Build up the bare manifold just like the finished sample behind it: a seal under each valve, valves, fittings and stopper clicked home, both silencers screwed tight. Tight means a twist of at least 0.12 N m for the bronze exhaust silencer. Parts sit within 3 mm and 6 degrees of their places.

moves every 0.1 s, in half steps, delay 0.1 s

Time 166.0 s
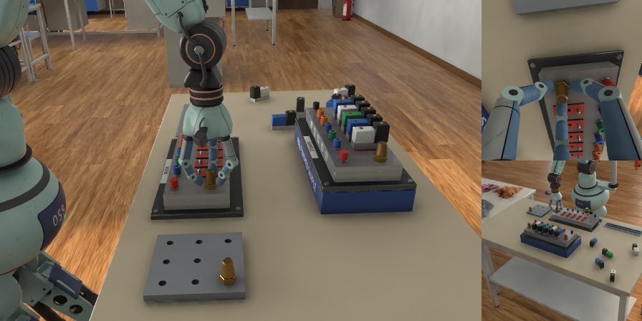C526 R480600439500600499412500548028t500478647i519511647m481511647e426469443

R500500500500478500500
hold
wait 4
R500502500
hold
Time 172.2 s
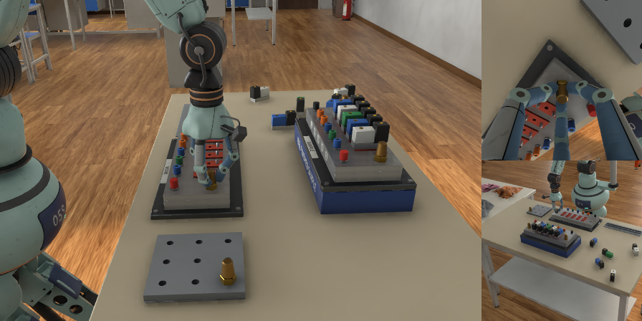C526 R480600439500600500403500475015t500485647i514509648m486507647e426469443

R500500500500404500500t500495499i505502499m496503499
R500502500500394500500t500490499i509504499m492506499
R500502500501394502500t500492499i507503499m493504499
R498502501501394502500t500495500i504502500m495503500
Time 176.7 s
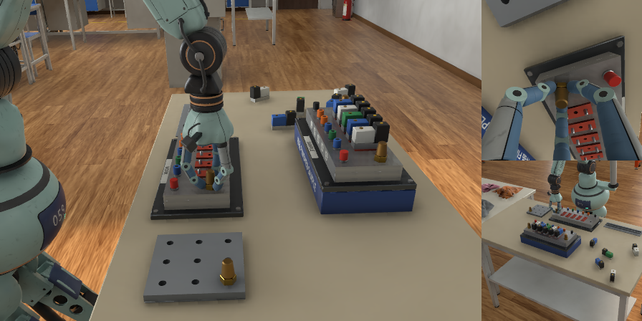C526 R480602439500600500431500573018t500482647i515508647m486508647e428470443

R500500500500524500500t500511495
R500500500500546500500m512492493
R500500500500570500500
R500500500499588498500
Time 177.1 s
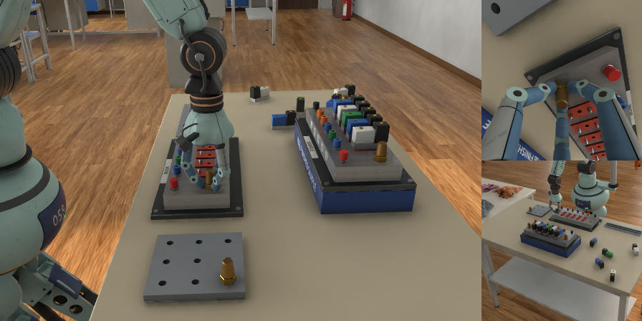C526 R480603439500600500446500584016t500483646i514508647m487508646e428471443

R500498500499596498500t500512495i483491491m514491492
R500498500500598500500t500514493i482489489m516490490
R500500500500602500500t500516492i480489488m518489489
R500500500500600500500
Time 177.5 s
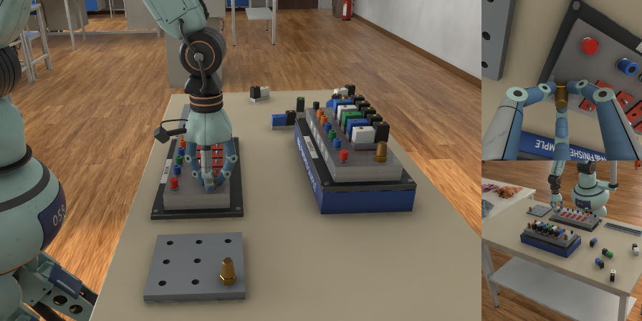C526 R480603439500600500514500599016t500483646i514508647m487508646e428471443

R498498501500600500500
R498498501500600500500
R498500501500600500500
R500498500499600498500
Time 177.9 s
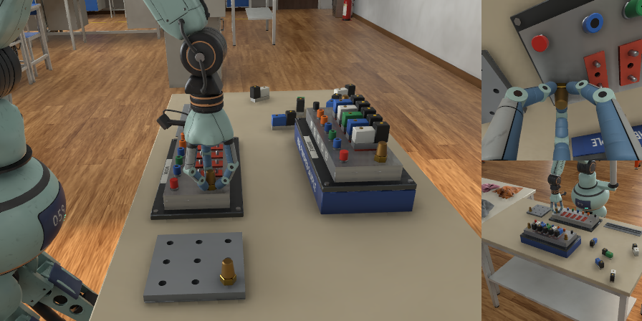C526 R480603439500600500579500561016t500484646i513508646m486508646e428471443

R500498500499600498500
R499498503500598500500
R499498503500600500500
R501498502500600500500t500515493i482487489m519489488
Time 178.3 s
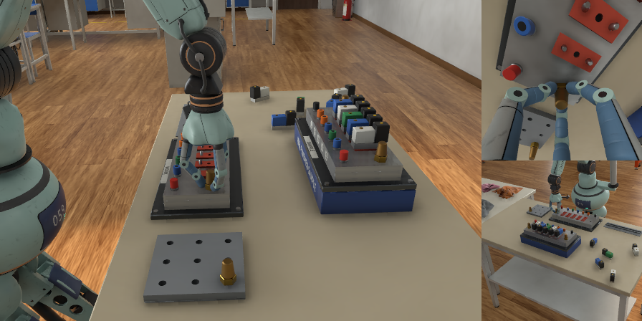C526 R480603439500600499600500490016t500484646i513508646m486508647e428471443

R501498502499602498500
R501498502499600498500
R499498503500600500500
R501498502500600500500
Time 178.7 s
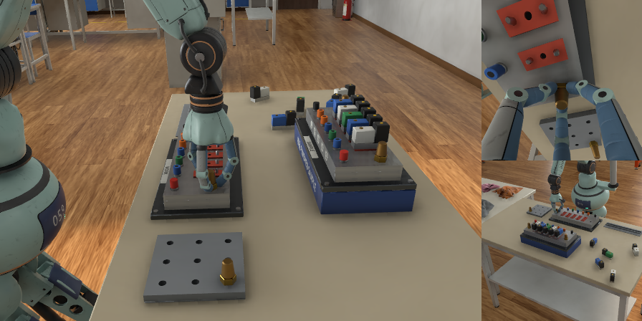C526 R480603439500600499565500424016t500484646i514508647m486508647e428471443

R501498502499600498500
R501498502499600498500
R501498502499600498500i479490488m516486489
R503498501500578500500
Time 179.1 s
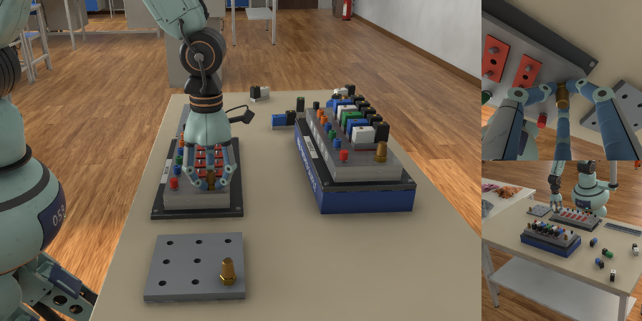C526 R480603439500600499494499400016t500484646i516506647m489511646e428471443

R504498500500536500500i476494487m512483489
R504498500500510500500
Ri475495487m511481489
hold
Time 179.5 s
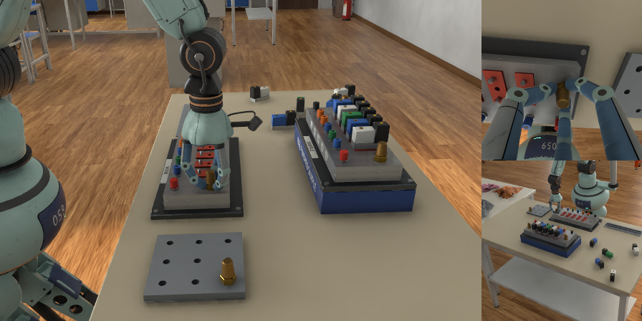C526 R480603439499600500460499408017t500484646i517504647m490512646e428471443

Rt500507497i487497495m507492496
Rt500501500i500499500m501500500
R502492499t500498500i502501500m498501500
R502484499t500496500i503502500m496501500
R503472497t500492499i506505499m491502499
R501456493t500493500i504506500m491501500
